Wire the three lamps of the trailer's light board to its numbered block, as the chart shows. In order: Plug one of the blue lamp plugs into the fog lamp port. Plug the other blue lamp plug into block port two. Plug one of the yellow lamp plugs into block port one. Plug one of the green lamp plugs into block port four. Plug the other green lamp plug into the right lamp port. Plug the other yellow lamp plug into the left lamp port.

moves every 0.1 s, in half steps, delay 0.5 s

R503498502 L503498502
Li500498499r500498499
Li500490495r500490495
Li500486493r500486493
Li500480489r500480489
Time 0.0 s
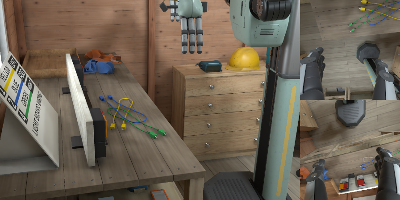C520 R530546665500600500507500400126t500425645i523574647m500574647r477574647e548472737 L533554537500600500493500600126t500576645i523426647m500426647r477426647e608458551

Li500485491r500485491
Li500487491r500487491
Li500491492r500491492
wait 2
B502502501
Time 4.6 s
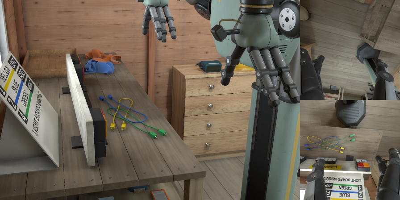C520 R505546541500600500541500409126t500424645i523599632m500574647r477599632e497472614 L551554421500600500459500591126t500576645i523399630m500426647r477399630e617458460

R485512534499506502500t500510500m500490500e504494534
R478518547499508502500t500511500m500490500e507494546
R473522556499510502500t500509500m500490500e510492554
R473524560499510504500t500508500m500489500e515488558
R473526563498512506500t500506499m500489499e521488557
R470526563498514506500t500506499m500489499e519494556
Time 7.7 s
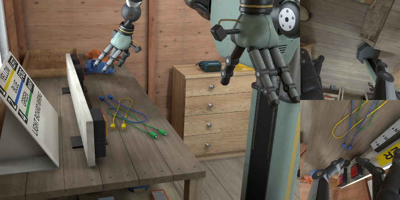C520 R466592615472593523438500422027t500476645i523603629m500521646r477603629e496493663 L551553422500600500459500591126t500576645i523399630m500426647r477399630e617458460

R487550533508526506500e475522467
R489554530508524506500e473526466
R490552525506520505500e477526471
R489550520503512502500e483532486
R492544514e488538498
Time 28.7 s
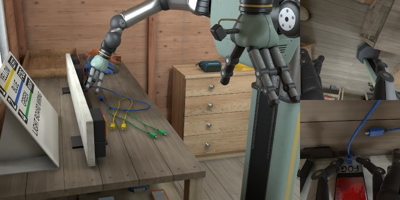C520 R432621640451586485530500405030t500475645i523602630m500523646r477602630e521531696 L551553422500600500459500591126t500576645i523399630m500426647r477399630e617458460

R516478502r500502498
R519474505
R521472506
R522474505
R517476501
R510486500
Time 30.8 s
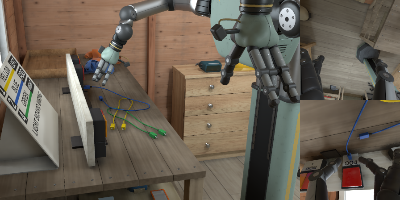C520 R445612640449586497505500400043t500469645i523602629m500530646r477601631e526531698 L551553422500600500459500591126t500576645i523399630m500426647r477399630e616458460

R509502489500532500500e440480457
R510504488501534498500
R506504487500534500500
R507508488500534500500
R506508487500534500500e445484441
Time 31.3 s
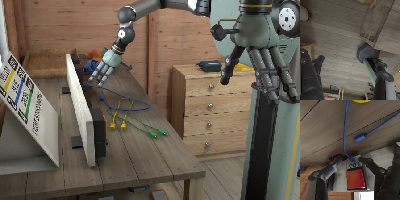C520 R448612637451586513475500403043t500469645i523602629m500530646r477601631e512528691 L551553422500600500459500591126t500576645i523399630m500426647r477399630e617458460

R506508487498532499500e448474438
R504506488500532500500e455468441
R506508489500534500500e458466438
R506510489501534498500e462476439
R502506488500532500500e468480444
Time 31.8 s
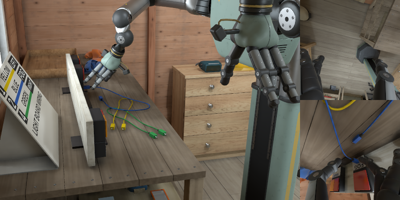C520 R450614634457586527447500415043t500469645i523602629m500530646r477601631e497523677 L551553422500600500459500591126t500576645i523399630m500426647r477399630e617459460

R502512488500532500500e471488446
R503514490500532500500e474498449
R502516491498530499500e478504451
R499516492498528499500
R498514493500522500500
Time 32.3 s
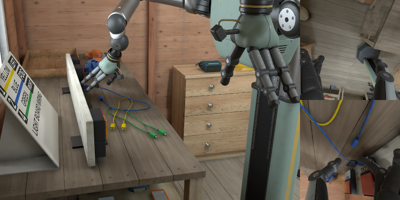C520 R451617631468586539423500436043t500469645i523602629m500530646r477601631e487516661 L551553422500600500459500591126t500576645i523399630m500426647r477399630e617458460

R501514496500518500500e488502470
R500516497500512500500e490498471
R500514500500506500500e494498482
R502508501e496500489
Re498498493
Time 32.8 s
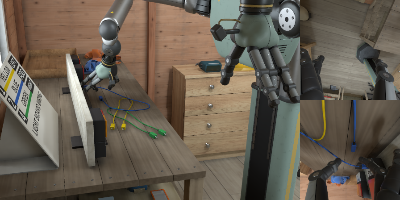C520 R451621628480587546409500459043t500469645i523602629m500530646r477601631e482517650 L551553422500600500459500591126t500576645i523399630m500426647r477399630e617458460

hold
hold
hold
R502502501
R502504501
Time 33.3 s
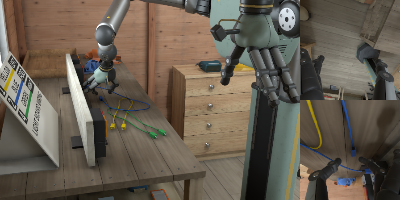C520 R451625628484586548406501467043t500469645i523602629m500530646r477601631e481516646 L551553422500600500459500591126t500576645i523399630m500426647r477399630e617458460

R502508501
R502508501
R503510500499500502500
R503510500
R504510501
R502508501
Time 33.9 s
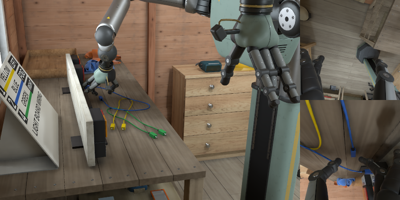C520 R450625628484587547406500467043t500469645i523602629m500530646r477601631e480517646 L551553422500600500459500591126t500576645i523399630m500426647r477399630e617458460

R502510501
R502510501
R503508500
R502504501
R502498501
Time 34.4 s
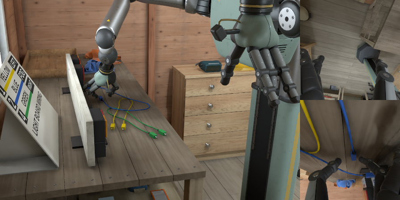C520 R451629628483587547406500467043t500469645i523602629m500530646r477601631e480518645 L551553422500600500459500591126t500576645i523399630m500426647r477399630e617458460

hold
hold
hold
hold
hold
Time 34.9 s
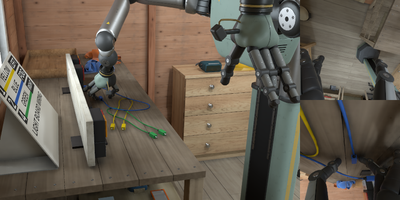C520 R451630628483587547406500467043t500469645i523602629m500530646r477601631e480519645 L551553422500600500459500591126t500576645i523399630m500426647r477399630e617458460

Rt500501500m500499500r500502498
R502500501t500504500m500495500
Rt500508500m500492500
Rt500511500m500489500
Rt500512500m500489500
Rt500512500m500488500
Rt500502500m500496499r500502498
Rt500509497i500497503m500486495r500500499
Rt500517493i500495504m500475488r500497502
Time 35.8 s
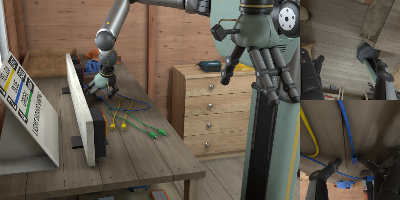C520 R451630628483587547406500467034t500473645i523602629m500525647r477600631e480519645 L551553422500600500459500591126t500576645i523399630m500426647r477399630e617458460

Rt500521491i500494505m500472485r500495504
Rt500514495i500494505m500482492r500495504
Rt500513495i500494505m500484493r500496503
Rt500512495i500493505r500497502
Ri500493504m500483492
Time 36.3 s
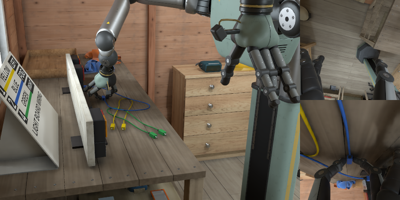C520 R451630628483587547406500467010t500483644i523601630m500511645r477598633e480519645 L551553422500600500459500591126t500576645i523399630m500426647r477399630e617458460

Ri500493504
Rt500514494i500493504m500479490r500498501
Rt500516493i500493504m500476488
R503498502t500520491i500493504m500472484r500497502
R506490502500498500500t500521490i500493504m500471483r500497502
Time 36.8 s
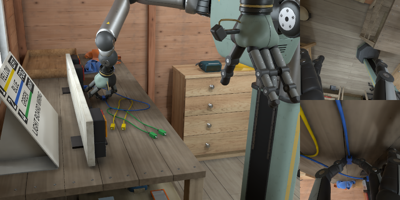C520 R451630628483587547406500467008t500484644i523591638m500511645r477590640e480519645 L551553422500600500459500591126t500576645i523399630m500426647r477399630e617458460

R510480500501496498500i500493504r500497502
R512474494501488498500i500493504m500470483r500499500
R513476490500478500500t500516493i500494503m500477488
R514476488500470500500t500510496i500495502m500485493r500499500
R514478486501468498500t500509497m500487495r500496502
R513480480502466501500r500495502
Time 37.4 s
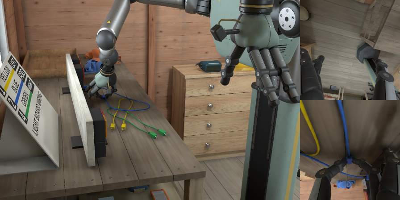C520 R452628628482587547406500465008t500485644i523583643m500510645r477586642e480518646 L551553422500600500459500591126t500576645i523399630m500426647r477399630e617458460

R513484480502466501500
R513486480500466500500i500501500m500486494r500497501e505488507
R515488481500466500500r500497501e505486507
R516490480500466500500
R515488478500466500500
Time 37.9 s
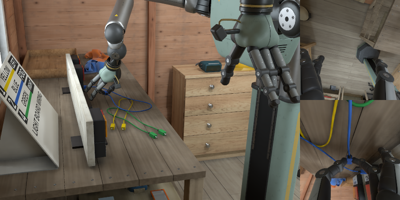C520 R455622623470586541419500441009t500484644i523576646m500511646r477582643e482514649 L551553422500600500459500591126t500576645i523399630m500426647r477399630e617458460

R514490476500466500500
R514492476500466500500
R512496476500466500500
R512496476499466502500
R513496474499466502500
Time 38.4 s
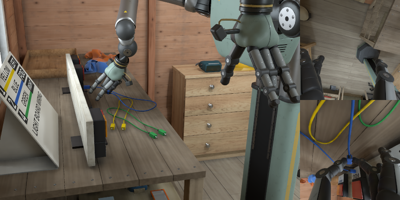C520 R458619617459586530442500419009t500485644i523578645m500511646r477578645e484512652 L551553422500600500459500591126t500576645i523399630m500426647r477399630e617458460

R513494474502466501500
R510496472502466501500e510520526
R508498471499466502500e516532538
R510498472499466502500e521538545
R508498471499466502500e520538542
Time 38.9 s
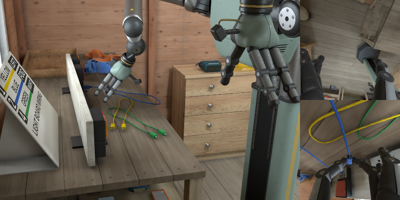C520 R461618610451586515470500404009t500485644i523577645m500511646r477578645e486512657 L551553422500600500459500591126t500576645i523399630m500426647r477399630e617458460

R506500467500466500500e518532532
R503498461500464500500
R501500457499464502500
R498504455499466502500t500510496m500484492
R494508449500474500500t500512495m500481490
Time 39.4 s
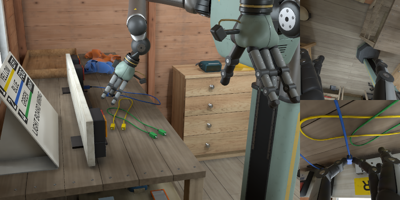C520 R463618602448585499502500400009t500485644i523577645m500511646r477577645e490520666 L551553422500600500459500591126t500576645i523399630m500426647r477399630e617458460

R490508446500484500500m500482491
R484510449t500509497m500486494
R483512458
R484510472
R487508482
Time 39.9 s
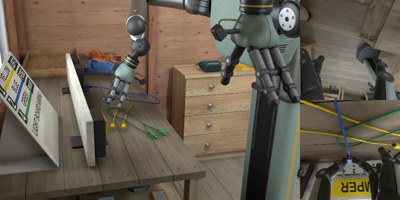C520 R463619589450585484532501405008t500485644i523577645m500511645r477577645e491523668 L551553422500600500459500591126t500576645i523399630m500426647r477399630e617458460

R492502491
hold
hold
R498498499
R497496495
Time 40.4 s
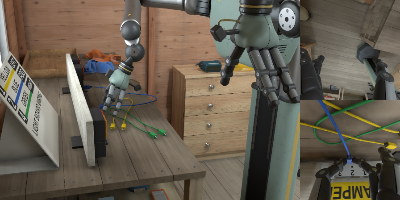C520 R458622579451585483534501406009t500484645i523577645m500511645r477577645e485524658 L551554421500600500459500591126t500576645i523399630m500426647r477399630e617458460

R493494492
R491494493e497488488
R491494495e494488488
R491494495500500497500e497498495
R493498497e497500495
R494500498e495500493
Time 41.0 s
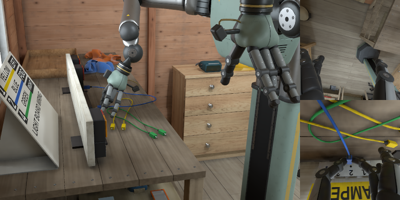C520 R457622578451585483534501406009t500484645i523577645m500511645r477577645e484524656 L551553422500600500459500591126t500576645i523399630m500426647r477399630e617458460

hold
hold
hold
hold
R500498503
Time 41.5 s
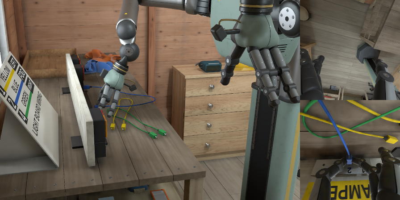C520 R454621576452586483534500406009t500484645i523577645m500511645r477577645e483522654 L551554422500600500459500591126t500576645i523399630m500426647r477399630e617458460

R498498503
hold
R498496499
R498496499
R498498499
hold
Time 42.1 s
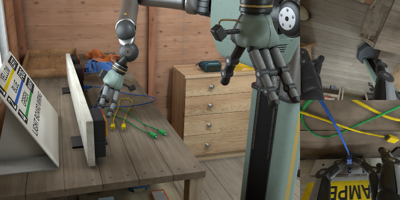C520 R454621576452586483534500406009t500484645i523577645m500511645r477577645e483523655 L551553422500600500459500591126t500576645i523399630m500426647r477399630e617458460

R498498499
R496498499
R496498499t500511496m500485493
R496498499t500513495m500481491
R496498499t500515493m500478489
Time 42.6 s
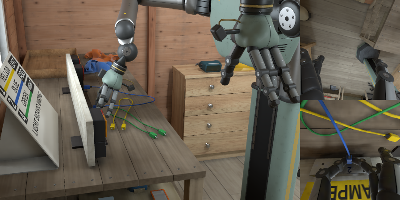C520 R453621576452586483534500406009t500484645i523577645m500511645r477577645e483522654 L551553422500600500459500591126t500576645i523399630m500426647r477399630e617458460

R494498498t500517492m500475487
R494498498t500519491m500472484
R493498499t500520490m500469482
R491500498
hold
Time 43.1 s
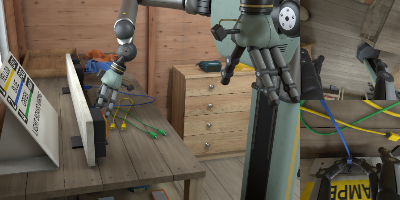C520 R452621575452586483535500406008t500485644i523577645m500511645r477577645e483522654 L551553422500600500459500591126t500576645i523399630m500426647r477399630e617458460

hold
R491498498
hold
R490498497
R488498498
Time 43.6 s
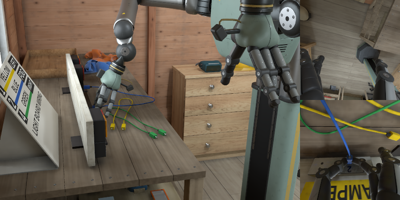C520 R452621575452586483535500406007t500486644i523577645m500511645r477577645e483523654 L551553422500600500459500591126t500576645i523399630m500426647r477399630e617458460

R487498497
hold
R490500497
R490500497
R490498497
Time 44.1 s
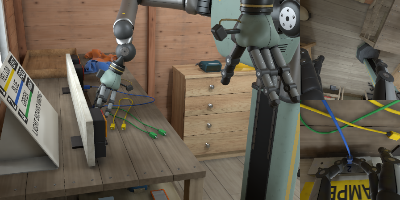C520 R451621575452586483535500406007t500486644i523577645m500511645r477577645e483523654 L551553422500600500459500591126t500576645i523399630m500426647r477399630e616458460

R487496497
R485496496
hold
hold
R488498496
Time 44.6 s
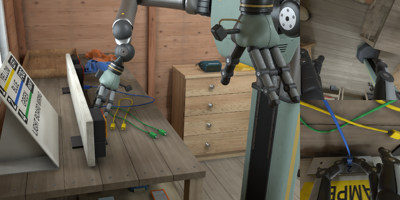C520 R450621575452586483535500406007t500486644i523577645m500511645r477577645e483523654 L551553422500600500459500591126t500576645i523399630m500426647r477399630e616458460

R491498498
R494498498
R496498499
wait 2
R496496499
hold
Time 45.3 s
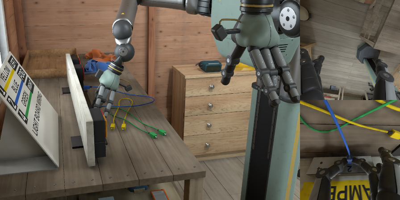C520 R450621575453586483535500406007t500486644i523577645m500511645r477577645e483523654 L551553422500600500459500591126t500576645i523399630m500426647r477399630e616458460

hold
R498496499
R502496501
R504496501
R507496501
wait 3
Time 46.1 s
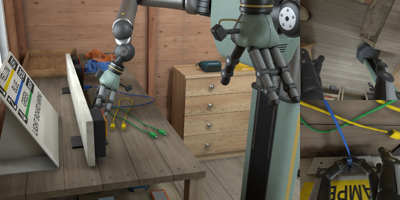C520 R451621575452586483535500406007t500486644i523577645m500511645r477577645e483523654 L551553422500600500459500591126t500576645i523399630m500426647r477399630e617458460

hold
R506498502
hold
Rt500519491m500469481
hold
hold
